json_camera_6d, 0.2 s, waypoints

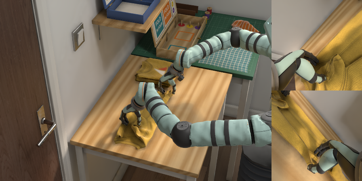R 151 6 2021, 19 81 55, -92 -6 39, 36, tips 13 15 104, 18 64 105, 3 64 105. L -13 136 1843, 17 81 55, 92 6 -38, 40, tips 13 -13 105, 18 -66 105, 3 -66 106. Base. Camera 1268, -1 -79 -61
{"right": {"position": [0.151, 0.006, 2.021], "rotation": [-0.352, 0.578, -0.736, -0.917, -0.056, 0.394], "gripper": 0.036, "thumb": [0.013, 0.015, 0.104], "index": [0.018, 0.064, 0.105], "middle": [0.003, 0.064, 0.105]}, "left": {"position": [-0.013, 0.136, 1.843], "rotation": [0.345, -0.577, 0.740, 0.923, 0.063, -0.381], "gripper": 0.040, "thumb": [0.013, -0.013, 0.105], "index": [0.018, -0.066, 0.105], "middle": [0.003, -0.066, 0.106]}, "base": [0.000, 0.000, 0.000]}

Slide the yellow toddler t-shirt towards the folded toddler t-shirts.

{"right": {"position": [0.139, 0.004, 2.025], "rotation": [-0.351, 0.576, -0.738, -0.921, -0.070, 0.383], "gripper": 0.037, "thumb": [0.013, 0.015, 0.105], "index": [0.018, 0.064, 0.105], "middle": [0.003, 0.064, 0.105]}, "left": {"position": [-0.024, 0.134, 1.846], "rotation": [0.345, -0.577, 0.740, 0.927, 0.085, -0.366], "gripper": 0.040, "thumb": [0.013, -0.013, 0.105], "index": [0.017, -0.067, 0.105], "middle": [0.003, -0.066, 0.106]}, "base": [0.000, 0.000, 0.000]}
